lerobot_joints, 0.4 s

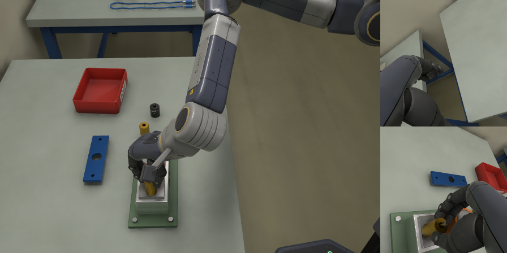R joints 19 93 -111 87 60 -85 120, 543 -129 118, 1 1 -100, 70 -71 0, 16, tips 15 30 125, 24 61 125, 6 60 125, -10 43 56, -22 42 51. L joints 69 61 -48 123 59 -107 26, 412 303 276, 0 0 -100, -100 0 0, 96, tips 15 12 123, 21 -106 124, 4 -106 125, -13 -107 122, -28 -104 102. Torso joints 612. Base. Camera 540 358 760, -12 -69 -71, -98 18 -1
{"right_j1.pos": 19.0, "right_j2.pos": 93.0, "right_j3.pos": -111.5, "right_j4.pos": 86.9, "right_j5.pos": 60.1, "right_j6.pos": -85.0, "right_j7.pos": 120.2, "right_grip.pos": 16, "right_thumb_x.pos": 14.8, "right_thumb_y.pos": 29.6, "right_thumb_z.pos": 124.5, "right_index_x.pos": 23.9, "right_index_y.pos": 60.7, "right_index_z.pos": 125.3, "right_middle_x.pos": 6.0, "right_middle_y.pos": 59.8, "right_middle_z.pos": 124.6, "right_ring_x.pos": -10.1, "right_ring_y.pos": 42.8, "right_ring_z.pos": 55.8, "right_little_x.pos": -21.6, "right_little_y.pos": 41.6, "right_little_z.pos": 51.2, "left_j1.pos": 69.3, "left_j2.pos": 61.2, "left_j3.pos": -48.2, "left_j4.pos": 122.8, "left_j5.pos": 59.0, "left_j6.pos": -106.8, "left_j7.pos": 25.6, "left_grip.pos": 100, "left_thumb_x.pos": 15.0, "left_thumb_y.pos": 12.0, "left_thumb_z.pos": 123.1, "left_index_x.pos": 21.1, "left_index_y.pos": -105.7, "left_index_z.pos": 124.2, "left_middle_x.pos": 4.0, "left_middle_y.pos": -106.2, "left_middle_z.pos": 125.3, "left_ring_x.pos": -12.5, "left_ring_y.pos": -106.9, "left_ring_z.pos": 121.5, "left_little_x.pos": -28.2, "left_little_y.pos": -104.4, "left_little_z.pos": 102.2, "t1.pos": 612.2, "forward.pos": 0.0, "left.pos": 0.0, "turn_left.pos": 0.0}

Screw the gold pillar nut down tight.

{"right_j1.pos": 5.2, "right_j2.pos": 86.2, "right_j3.pos": -104.5, "right_j4.pos": 57.4, "right_j5.pos": 75.4, "right_j6.pos": -107.5, "right_j7.pos": 148.3, "right_grip.pos": 1, "right_thumb_x.pos": 19.4, "right_thumb_y.pos": 53.7, "right_thumb_z.pos": 116.5, "right_index_x.pos": 21.9, "right_index_y.pos": 49.7, "right_index_z.pos": 121.3, "right_middle_x.pos": 5.9, "right_middle_y.pos": 51.0, "right_middle_z.pos": 120.7, "right_ring_x.pos": -10.4, "right_ring_y.pos": 42.2, "right_ring_z.pos": 55.9, "right_little_x.pos": -20.9, "right_little_y.pos": 40.8, "right_little_z.pos": 51.1, "left_j1.pos": 69.4, "left_j2.pos": 60.7, "left_j3.pos": -48.6, "left_j4.pos": 122.9, "left_j5.pos": 58.5, "left_j6.pos": -106.5, "left_j7.pos": 25.4, "left_grip.pos": 100, "left_thumb_x.pos": 15.0, "left_thumb_y.pos": 12.0, "left_thumb_z.pos": 123.1, "left_index_x.pos": 21.1, "left_index_y.pos": -105.7, "left_index_z.pos": 124.2, "left_middle_x.pos": 4.0, "left_middle_y.pos": -106.2, "left_middle_z.pos": 125.3, "left_ring_x.pos": -12.6, "left_ring_y.pos": -106.9, "left_ring_z.pos": 121.5, "left_little_x.pos": -28.2, "left_little_y.pos": -104.4, "left_little_z.pos": 102.2, "t1.pos": 614.6, "forward.pos": 0.0, "left.pos": 0.0, "turn_left.pos": 0.0}
